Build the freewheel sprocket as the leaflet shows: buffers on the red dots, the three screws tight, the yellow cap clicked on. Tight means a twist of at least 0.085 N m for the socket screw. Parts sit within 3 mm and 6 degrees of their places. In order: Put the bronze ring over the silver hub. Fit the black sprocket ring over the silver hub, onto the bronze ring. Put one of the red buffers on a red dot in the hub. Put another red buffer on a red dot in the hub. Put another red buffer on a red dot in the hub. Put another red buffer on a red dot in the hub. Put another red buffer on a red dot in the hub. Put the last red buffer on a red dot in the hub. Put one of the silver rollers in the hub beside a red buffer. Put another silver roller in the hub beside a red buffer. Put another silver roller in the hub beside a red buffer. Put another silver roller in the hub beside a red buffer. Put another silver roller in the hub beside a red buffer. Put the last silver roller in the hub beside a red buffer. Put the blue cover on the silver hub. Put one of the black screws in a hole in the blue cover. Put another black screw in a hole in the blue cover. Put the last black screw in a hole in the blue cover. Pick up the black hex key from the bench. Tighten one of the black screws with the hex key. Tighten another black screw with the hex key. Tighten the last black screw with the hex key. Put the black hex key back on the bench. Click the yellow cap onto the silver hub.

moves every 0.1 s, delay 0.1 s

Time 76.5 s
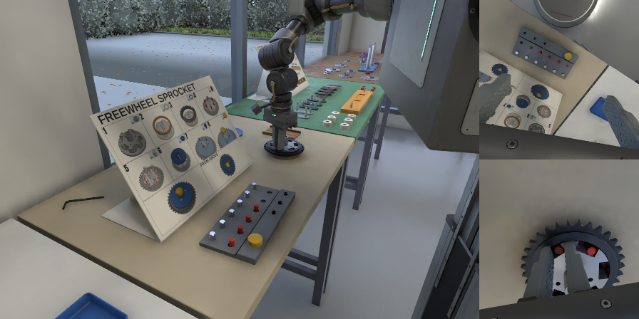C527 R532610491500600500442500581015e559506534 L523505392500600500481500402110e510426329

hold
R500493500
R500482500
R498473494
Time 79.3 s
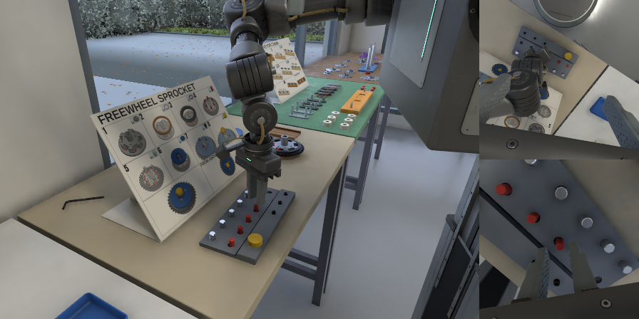C527 R511608411500600500442500581023e505512465 L524505392500600500481500402110e510426329

R501513501
R500511501
R500507500
hold
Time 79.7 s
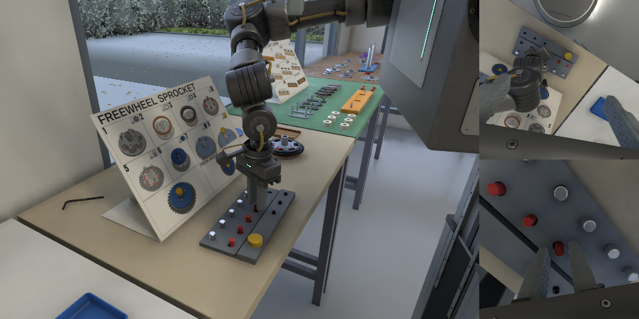C527 R511613412500600500442500581023e506516465 L523505392500600500481500402110e510426329

hold
R500500500500500500477
hold
hold
hold
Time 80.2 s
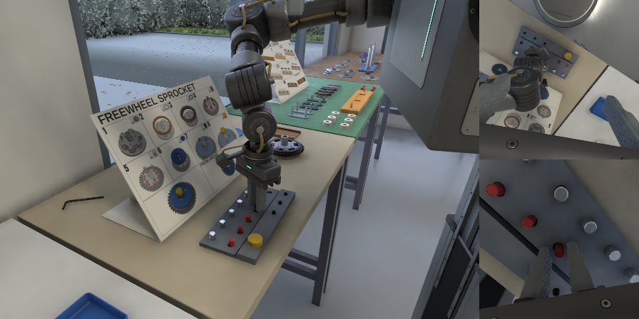C527 R511613412500600500442500581012e506516465 L523505391500600500481500402110e510426329

R500498500
R500489501
R501479503
R506474515
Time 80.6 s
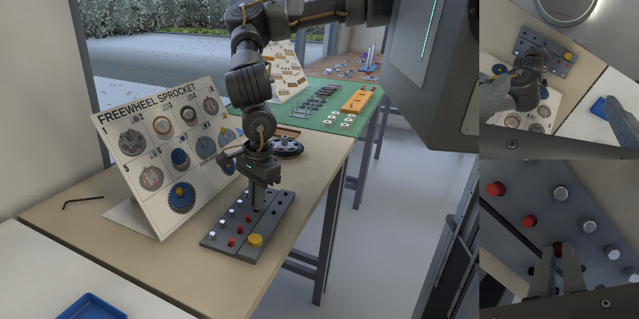C527 R511612412500600500442500581009e506515466 L523505392500600500481500402110e510426329

R512476529
R518485543e510486542
R521492551e515489549
R522497555
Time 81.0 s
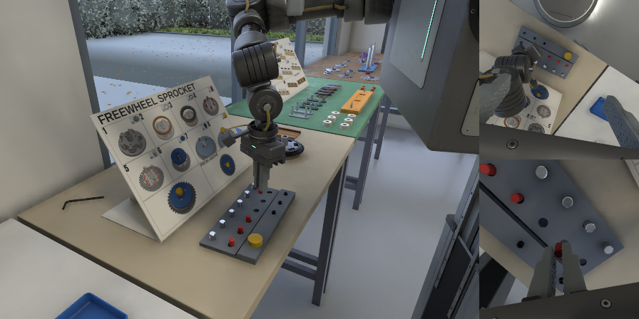C527 R514603421500600500442500581009e507509475 L523505391500600500481500402110e510426329

R522498555
R522498554
R522497554
R522497554
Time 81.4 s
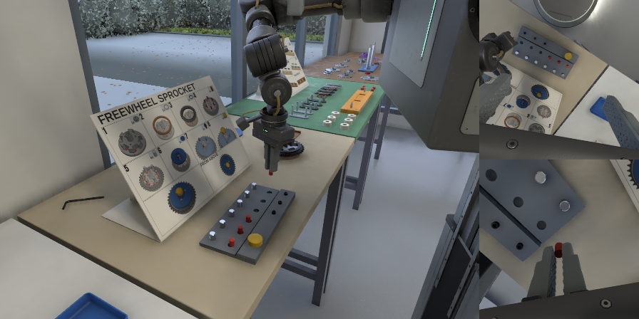C527 R523602442500600500442500581009e516507496 L523505392500600500481500402110e510426329

R522497555e545494554
R523498555e550493551
R522497554e555491549
R522497554
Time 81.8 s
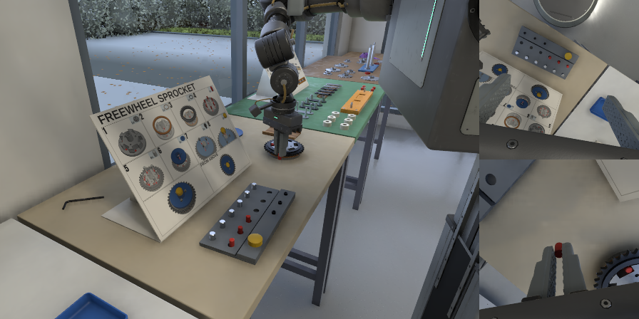C527 R530601460500600500442500581009e532505517 L523505392500600500481500402110e510426329

R521497553
R520502547
R516506539
R510512525
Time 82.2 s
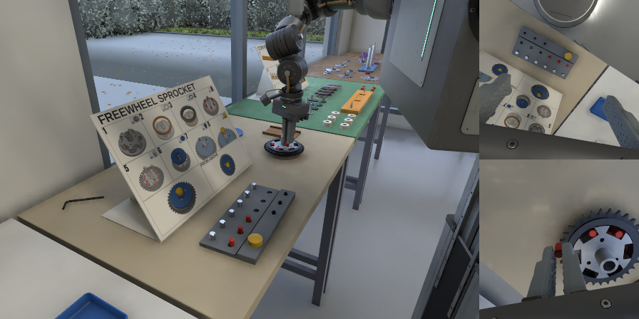C527 R539600482500600500442500581009e556503534 L524505392500600500481500402110e510426329

R504514512
R500511503
R499505500
hold
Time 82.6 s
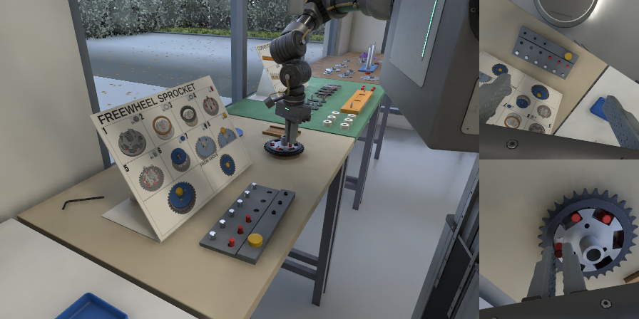C527 R541605489500600500442500581009e564505537 L524505392500600500481500402110e510426329

hold
hold
hold
R500505499
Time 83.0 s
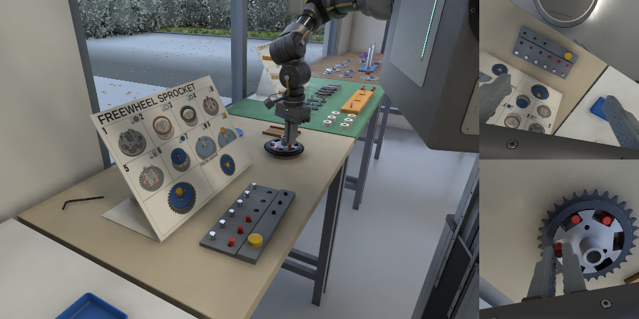C527 R541605489500600500442500581009e564505537 L524505392500600500481500402110e510426329

R500510499
R501513499
R500512500
R500508500
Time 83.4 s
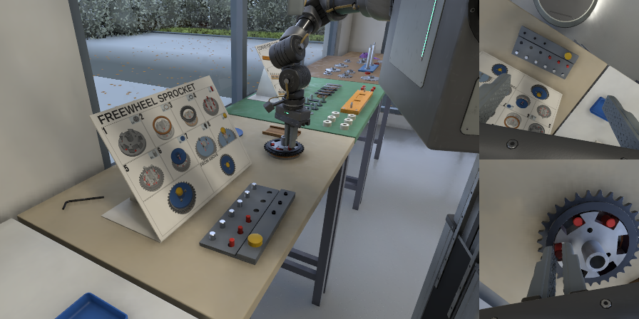C527 R541608489500600500442500581009e564507536 L523505392500600500481500402110e510426329

hold
hold
hold
R500500500500500500510
R500500500500500500508
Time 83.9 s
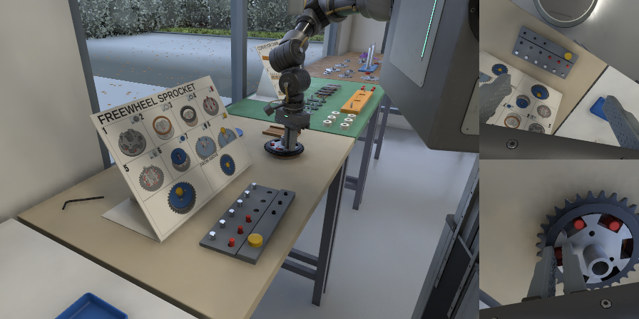C527 R541610489500600500442500581009e564508536 L523505392500600500481500402110e510426329

hold
hold
R499495497
R497486492e490492496
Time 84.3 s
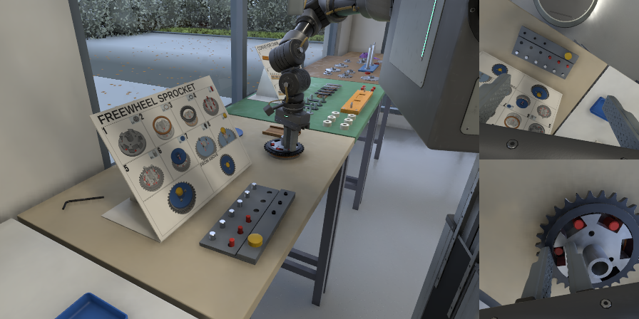C527 R541610489500600500442500581017e564508536 L524505392500600500481500402110e510426329

R491483479500500500506e474490491
R484488462e452495479
R479495448
R476498442
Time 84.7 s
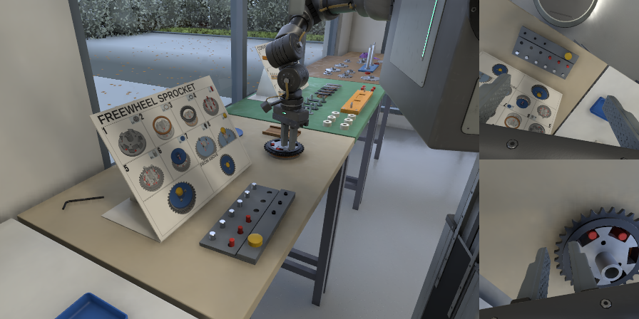C527 R539606482500600500442500581023e555506533 L524505392500600500481500402110e510426329

R476498442
R477498442
R478498443e446501444
R478498442
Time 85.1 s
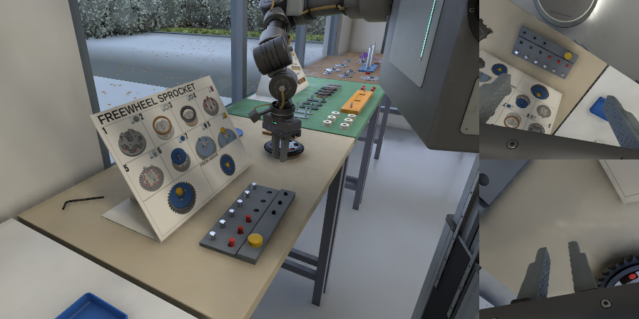C527 R529605457500600500442500581023e530508515 L523505391500600500481500402110e510426329

R477498443
R476498442
R476498443
R477498443
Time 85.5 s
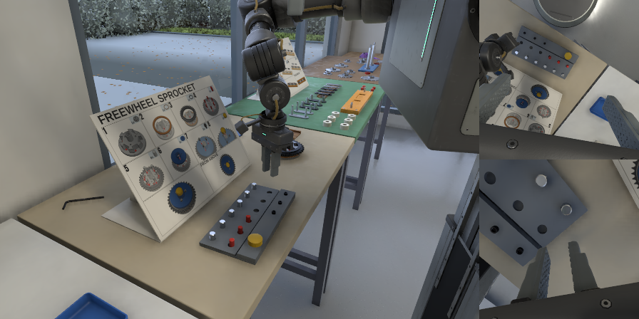C527 R520604436500600500442500581023e514509492 L523505391500600500481500402110e510426329

R477498443e479499443
R477498442e482497442
R478499445
R480501450
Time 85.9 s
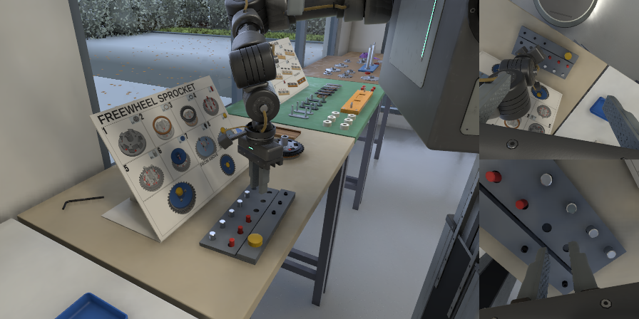C527 R511604414500600500442500581023e506509471 L524505392500600500481500402110e510426329

R485506463
R492513480
R497515493
hold
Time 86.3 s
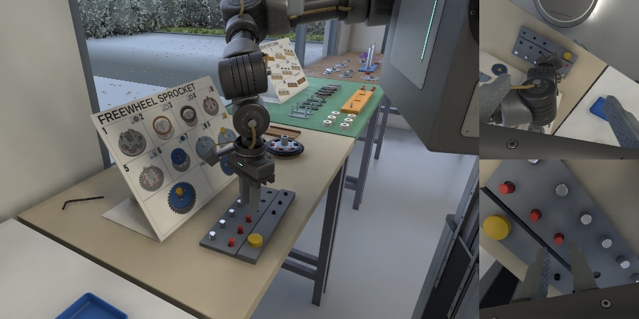C527 R506607401501600500442500581023e503511456 L523505391500600500481500402110e510426329

R500503500
hold
hold
hold
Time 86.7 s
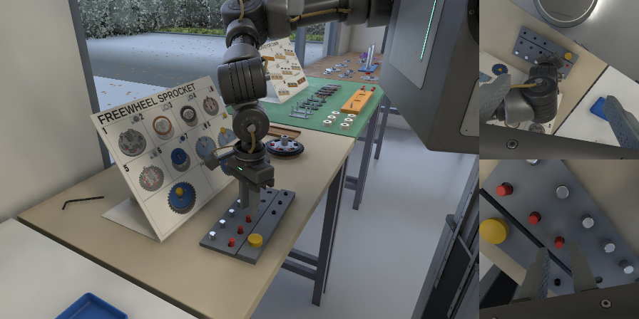C527 R506608401500600500442500581023e504513455 L523505392500600500481500402110e510426329

hold
R500500501
hold
hold
hold
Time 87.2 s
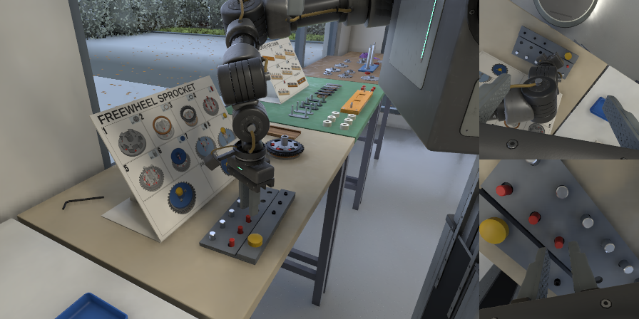C527 R506608401500600500442500581023e504513456 L523505392500600500481500402110e510427329

R500506500
R499511500
R500513500
R500511499
hold
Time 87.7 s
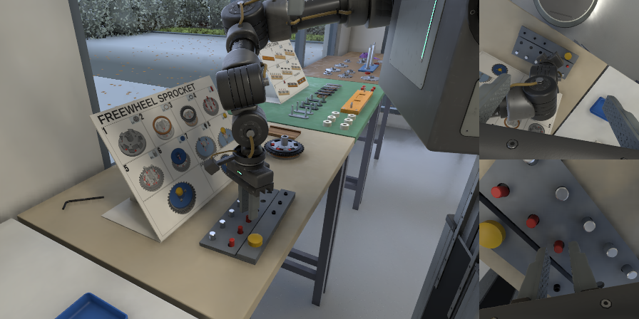C527 R506611401500600500442500581023e504515455 L523505392500600500481500402110e510427329

R500503500
R500500500
R500500500500500500477
hold
hold
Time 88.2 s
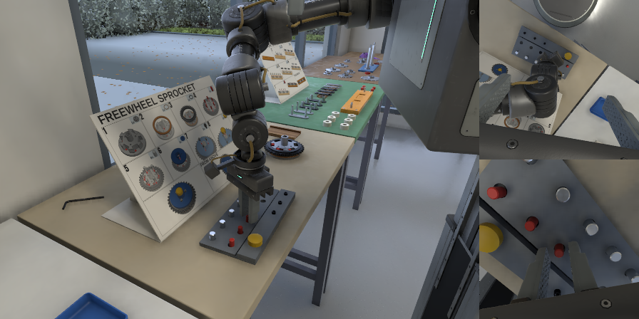C527 R506613401500600500442500581023e504517455 L524505391500600500481500402110e510427329

hold
hold
hold
R500493501
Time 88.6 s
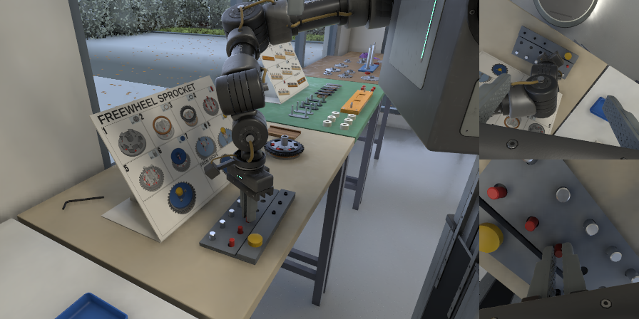C527 R506613401500600500442500581009e504517455 L523505392500600500481500402110e510427329

R501481502
R505474511
R512475526e500478526
R519483543
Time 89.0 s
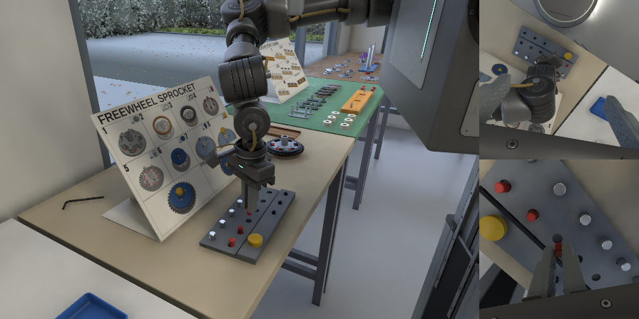C527 R507607403500600500442500581009e504513457 L523505391500600500481500402110e510427329

R523491553
R526497557
R526498558
R526498558e521494555
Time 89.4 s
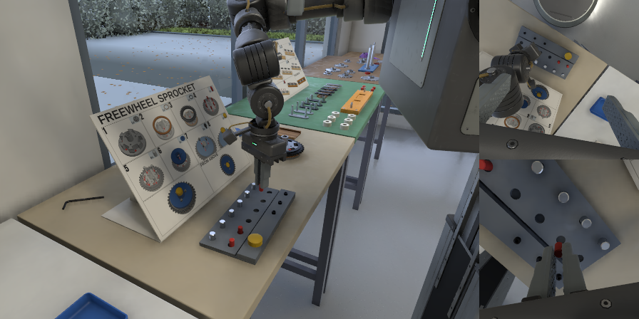C527 R514603420500600500442500581009e507509475 L524505392500600500481500402110e510426329

R526498558e526494556
R526497557
R526497558
R526498559
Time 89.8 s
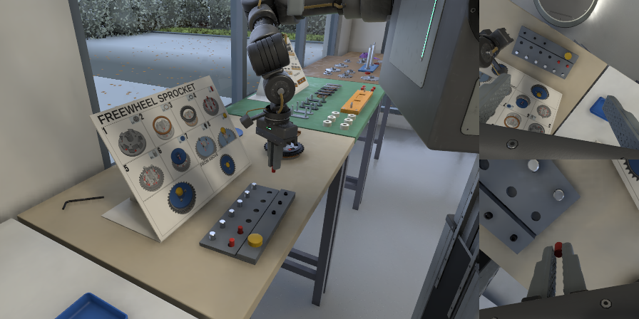C527 R525602445500600500442500581009e516507497 L523505391500600500481500402110e510426329

R526498558
R526498558
R526498557e564492554
R526498557e570491549
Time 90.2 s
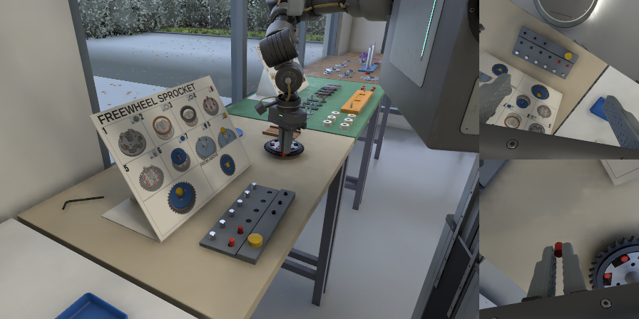C527 R534601465500600500442500581009e535506520 L523505392500600500481500402110e510426329

R526497557e575491542
R525499555e576492536
R522502550
R517508537
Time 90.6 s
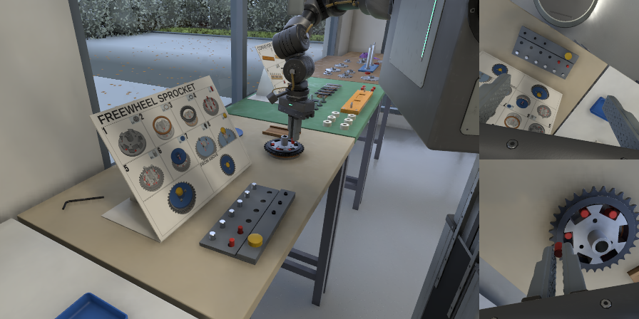C527 R544601489500600500442501581009e563503536 L524505392500600500481500402110e510426329

R509514521
R503515508
R500509502
hold
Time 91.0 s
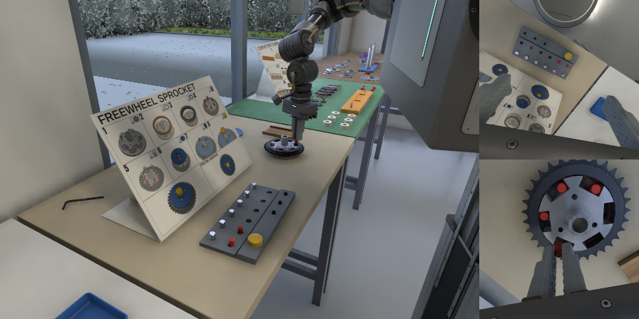C527 R548605497500600500442500581009e576504540 L524505392500600500481500402110e510426329

hold
hold
hold
hold
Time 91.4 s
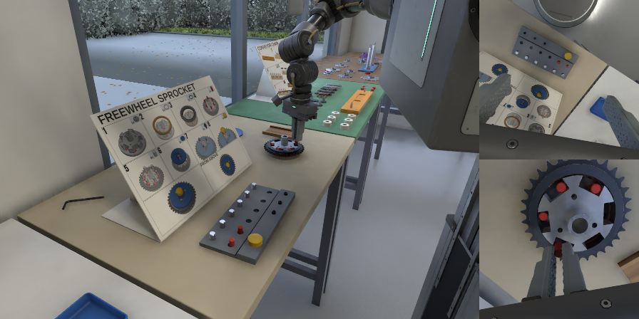C527 R548605497500600500442500581009e576504540 L524505392500600500481500402110e510426329

R499500499
R499500498
hold
hold
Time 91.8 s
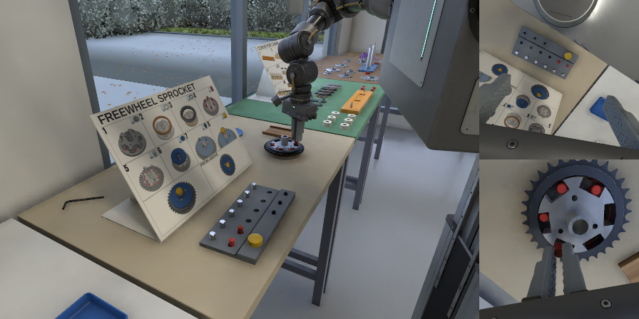C527 R548606496500600500442500581009e576504540 L523505392500600500481500402110e510426329

R500500500
hold
R500501500
R500504500
R501509501
R501512501
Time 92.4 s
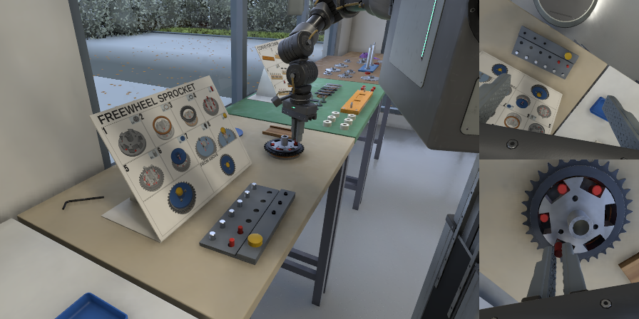C527 R548606496500600500442500581009e576504540 L523505392500600500481500402110e510426329

R501512501
R500507500500500501500
hold
hold
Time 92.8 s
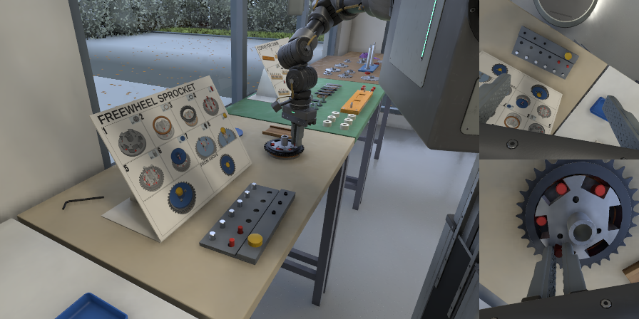C527 R548610497500600500442500581009e575506540 L523505392500600500481500402110e510426329

hold
R500500500500500500510
R500500500500500500508
hold
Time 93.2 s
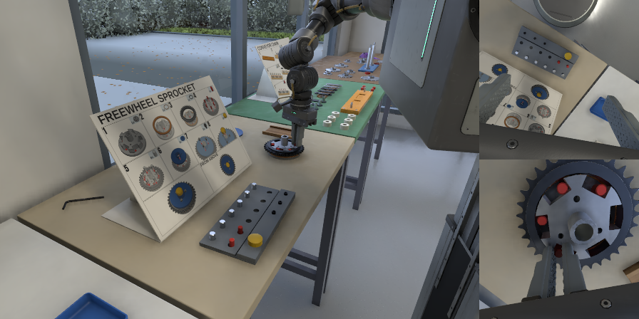C527 R548610497500600500442500581009e576507540 L524505392500600500481500402110e510426329

hold
R500498499
R498491495
R494484488500500500506
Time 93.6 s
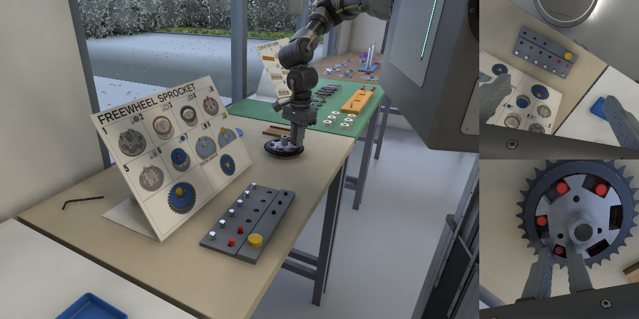C527 R548610497500600500442500581017e576506540 L523505392500600500481500402110e510426329

R487486472
R480492457e441502480
R476498446e425505470
R474498444
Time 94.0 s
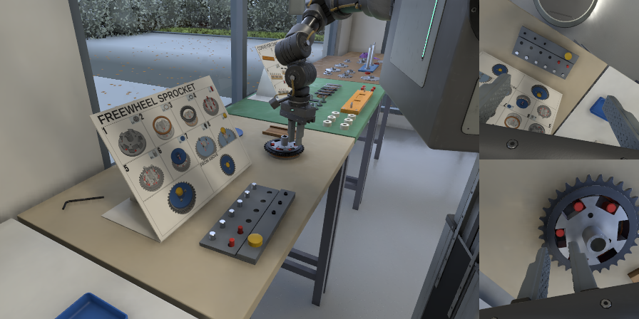C527 R544606488499600500442500581023e565506537 L524505392500600500481500402110e510426329

R475498444
R476498444
R476499444
R476499444
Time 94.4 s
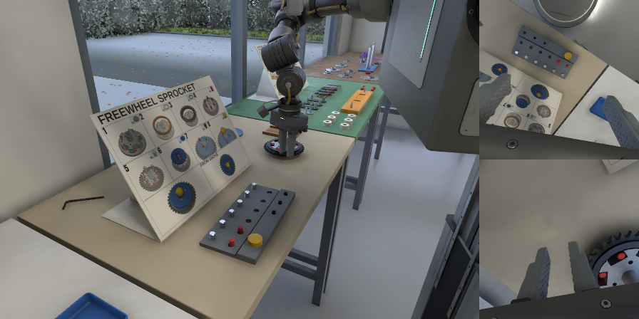C527 R534605466500600500442500581023e537508521 L523505392500600500481500402110e510426329

R475499444e451500443
R475498444
R475498445
R475498444
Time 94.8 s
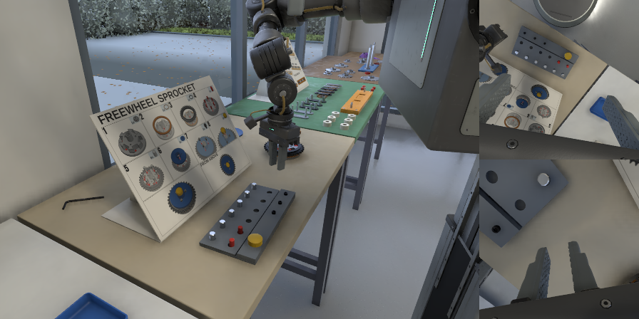C527 R525605445500600500442500581023e518509499 L523505392500600500481500402110e510426329

R476499445
R476499445
R476499445e482498446
R475498445
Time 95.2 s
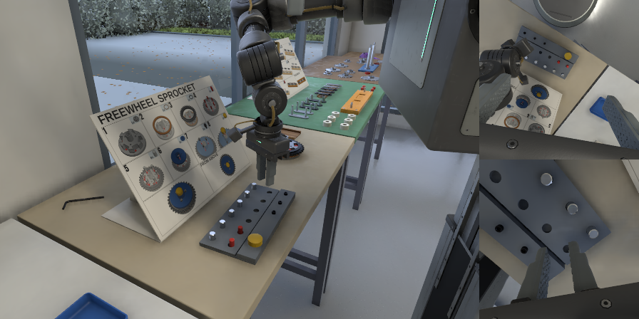C527 R516604424500600500442500581023e508510478 L524505392500600500481500402110e510426329

R474498445
R476499446
R478501450
R482503458
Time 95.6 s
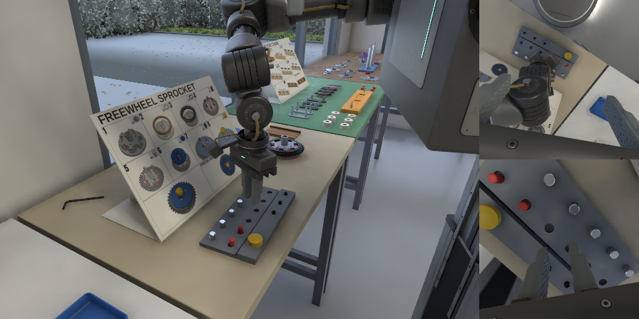C527 R507604403500600500442500581023e503509458 L523505391500600500481500402110e510426329

R488509473
R493514487
R498513497
hold
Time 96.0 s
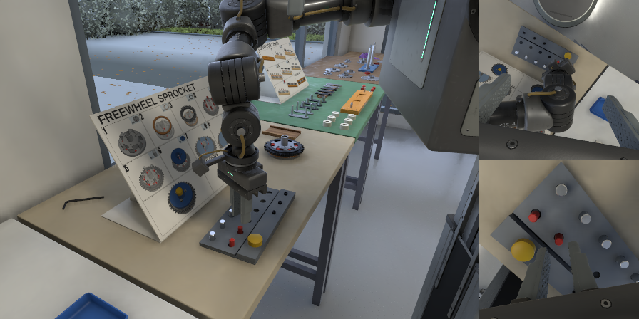C527 R502606391500600500442500581023e503512446 L523505391500600500481500402110e510426329

hold
hold
hold
R500505500e500500498
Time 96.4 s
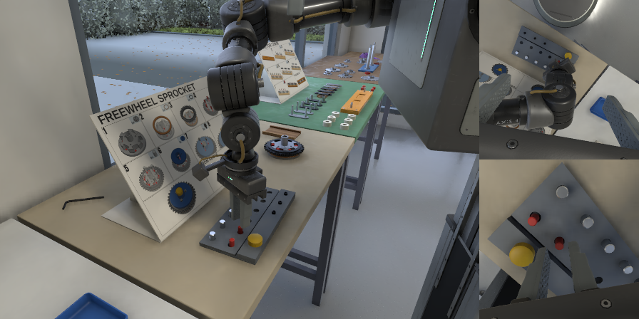C527 R501608391500600500442500581023e504514445 L523505392500600500481500402110e510426329

R500510501
R500513501
R500511500
R500507500
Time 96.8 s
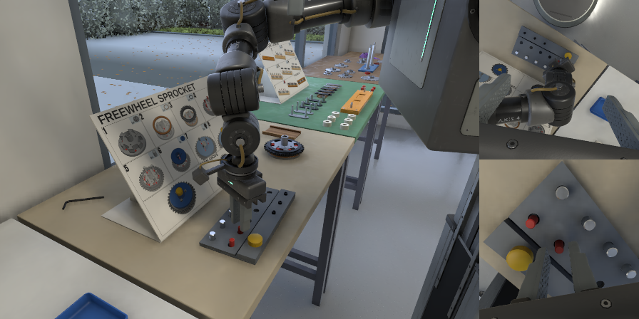C527 R501611391500600500442500581023e504515445 L523505391500600500481500402110e510426329

hold
hold
R500500500500500500477
hold
hold
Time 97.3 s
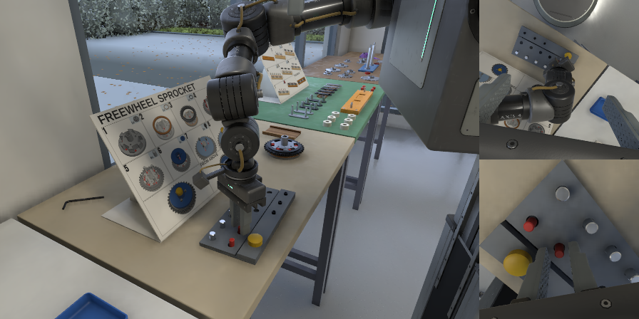C527 R501613391500600500442500581023e504516445 L523505391500600500481500402110e510426329

hold
hold
hold
R500498500
R501488501
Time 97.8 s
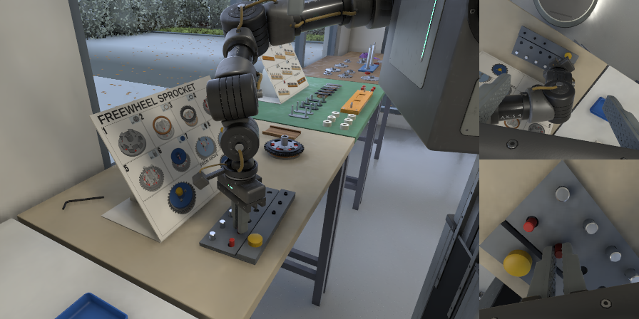C527 R501613391500600500442500581009e504516445 L523505391500600500481500402110e510426329

R502478504
R506473516
R512476530
R517483545e501485544
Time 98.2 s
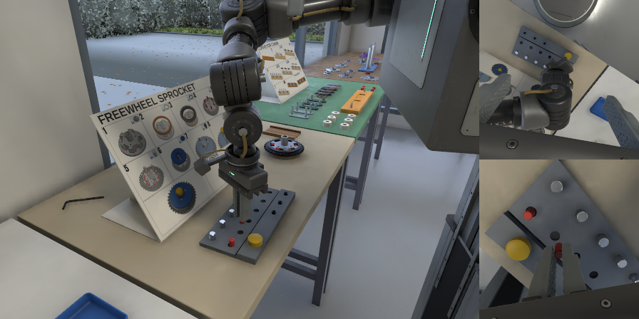C527 R503606394499600500442500581009e503512448 L523505391500600500481500402110e510426329

R520490553
R521495556
R522497556
R522496555
